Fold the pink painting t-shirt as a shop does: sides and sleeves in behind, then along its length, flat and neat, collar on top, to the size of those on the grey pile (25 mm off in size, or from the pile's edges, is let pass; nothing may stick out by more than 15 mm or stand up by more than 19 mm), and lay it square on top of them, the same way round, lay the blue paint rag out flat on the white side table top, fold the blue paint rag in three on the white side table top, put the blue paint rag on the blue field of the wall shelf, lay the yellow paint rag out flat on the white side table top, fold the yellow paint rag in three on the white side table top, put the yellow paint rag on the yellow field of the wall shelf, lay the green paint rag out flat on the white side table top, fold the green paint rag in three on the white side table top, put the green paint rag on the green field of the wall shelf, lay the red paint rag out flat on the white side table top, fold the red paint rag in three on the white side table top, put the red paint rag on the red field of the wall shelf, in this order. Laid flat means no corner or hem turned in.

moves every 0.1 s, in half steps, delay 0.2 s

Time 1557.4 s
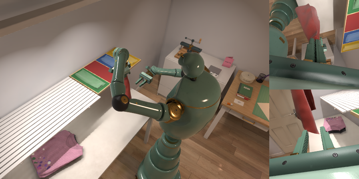C544 R531766535436511424424500565030e639763580 L504707494513596526455482587001e501680411

hold
hold
hold
hold
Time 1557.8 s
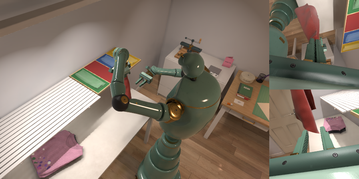C544 R531766535436511424424500565030e639763580 L504707494513596526455482587001e501680411

hold
hold
hold
hold
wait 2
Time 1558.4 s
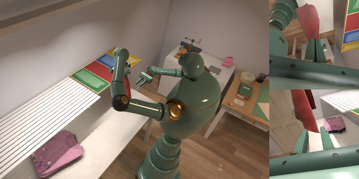C544 R531766535436511424424500565030e639763580 L504707494513596526455482587001e501680411

hold
hold
hold
hold
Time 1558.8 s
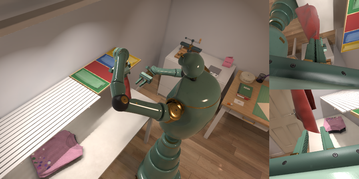C544 R531766535436511424424500565030e639763580 L504707494513596526455482587001e501680411

hold
hold
hold
hold
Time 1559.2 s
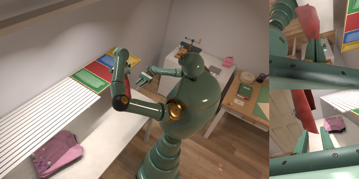C544 R531766535436511424424500565030e639763580 L504707494513596526455482587001e501680411

hold
hold
R493498493500496500500
R481494484500492500500
R465492475500488500500
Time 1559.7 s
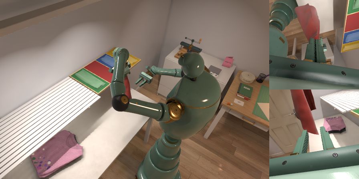C544 R530766535436510424423500564030e638764579 L504707494513596526455482587001e501680411

R455490469500482500500e429494495
R453488466500480500500
R453488466500482500500
R454490467500482500500
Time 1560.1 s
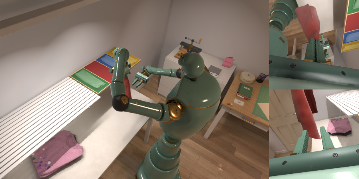C544 R521764529446510416416500554030e623763578 L504707494513596526455482587001e501680411

R454492467500480500500
R454492467500480500500
R456492471502482499503
R465492477502486499500
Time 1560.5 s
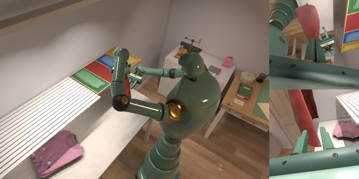C544 R512762522458509410409500542030e610761574 L504707494513596526455482587001e501680411

R476494484500492500496e459490472
R488498491500496500500
hold
hold
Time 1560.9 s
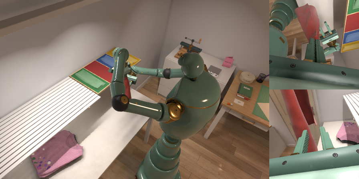C544 R505761518467510406406500533029e597757567 L504707494513596526455482587001e501680411

hold
hold
hold
hold
hold
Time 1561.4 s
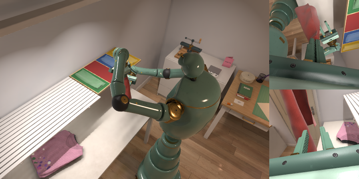C544 R505761518467510406406500533029e596756566 L504707494513596526455482587001e501680411

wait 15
R499500491
R496500482
R491500470
R487500461
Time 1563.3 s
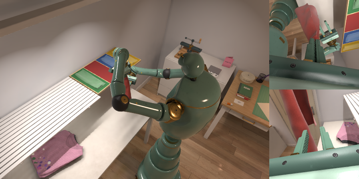C544 R505761517467510406406500533029e596756566 L504707494513596526455482587001e501680411

R485502457
R485504457
R484504458
R485502457
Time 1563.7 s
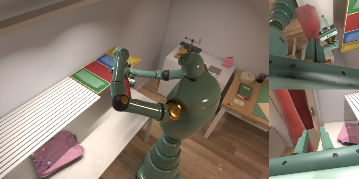C544 R501762508467510406406500533029e593757562 L504707493513596526455482587001e501680411

R489500467501500502500
R492500479
hold
hold
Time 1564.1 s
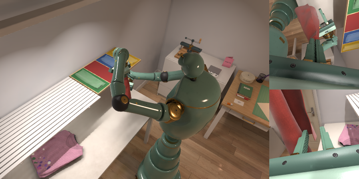C544 R498762500467510406406499533029e589758557 L504707493513596526455482587001e501680411

hold
R502498499
hold
hold
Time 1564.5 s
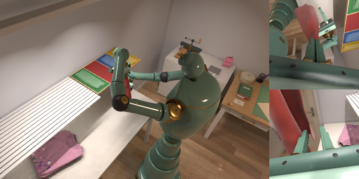C544 R498762500467510406406499533029e589757556 L504707494513596526455482587001e501680411

hold
hold
hold
R500500500
hold
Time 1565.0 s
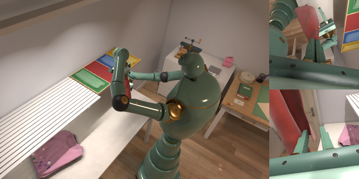C544 R498762500467510406406499533029e589757556 L504707494513596526455482587001e501680411

hold
hold
hold
hold
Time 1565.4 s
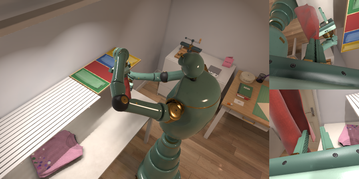C544 R498762500467510406406499533029e589757556 L504707494513596526455482587001e501680411

hold
hold
hold
R501502497502500499484
R501504497501500497471
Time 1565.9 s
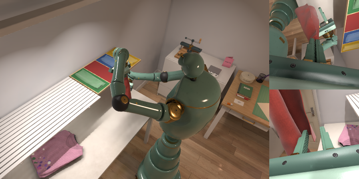C544 R498762500467510406406499533029e589757556 L504707494513596526455482587001e501680411

hold
hold
hold
hold
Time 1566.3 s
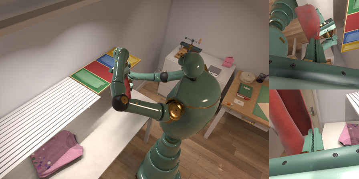C544 R498763499467511406406500533002e588757556 L504707494513596526455482587001e501680411

hold
hold
hold
hold
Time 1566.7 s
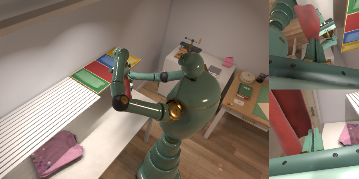C544 R498763499467511406406500533002e588757556 L504707494513596526455482587001e501680411

hold
hold
hold
hold
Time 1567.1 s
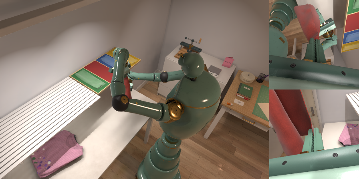C544 R498763499467511406406500533002e588757556 L504707494513596526455482587001e501680411

hold
hold
hold
hold
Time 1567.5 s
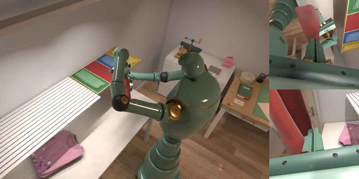C544 R498763499467511406406500533002e588757556 L504707494513596526455482587001e501680411

hold
hold
hold
hold
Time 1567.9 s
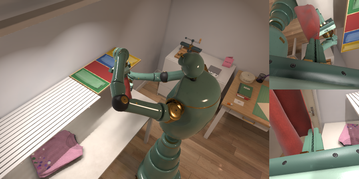C544 R498763499467511406406500533002e588757556 L504707494513596526455482587001e501680411

hold
hold
hold
hold
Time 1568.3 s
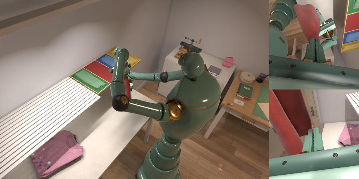C544 R498763499467511406406500533002e588757556 L504707494513596526455482587001e501680411

hold
hold
hold
hold
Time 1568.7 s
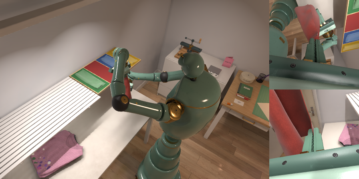C544 R498763499467511406406500533002e588757556 L504707494513596526455482587001e501680411

hold
R510504508503502498500 L502508499
R520512521510506494500 L503518501500498500500
R531520535517508489500 L504530502499496498500
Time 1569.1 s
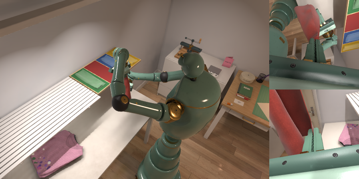C544 R498763500467511406406500533002e588757556 L504707494513596526455482587001e501680411

R537524545521508485500 L504538502
R539526551523508483500e541482562 L501544502499498498500e491530496
R538524549523508483500 L500546500499496498500
R540524548524510482500 L501548502501496497500
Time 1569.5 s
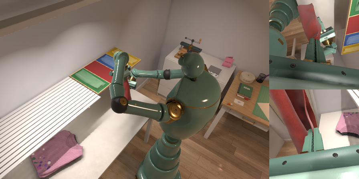C544 R505768508463527411408504540002e596758565 L504715494513596526453483587001e500683411

R541524547526510481500 L505550504501496497500
R541522547526510481500 L506552506499496498500
R540520548526510481500 L504554507499496498500
R539518547526510481500 L504558507499496498500
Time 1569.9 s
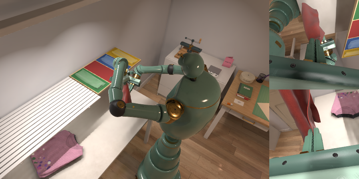C544 R513773519461547421413508548002e605752577 L505726495514596526450484585001e498689410

R539516544526510481500 L504560507499496498500
R540516541526510481500 L506560510501496497500
R537514541524510482500 L508560514501496497500
R537512541524510482500 L506560513499496498500
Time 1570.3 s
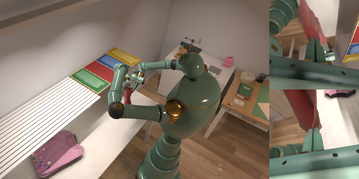C544 R523778530463569438419509558002e612743587 L506740497515596526448486584001e496697411

R537510541526510481500 L506560513499496498500
R533510538526510481500 L506558513501496497500
R531508535524510482500 L506558513501496497500
R533508534524510482500 L507560515499496498500
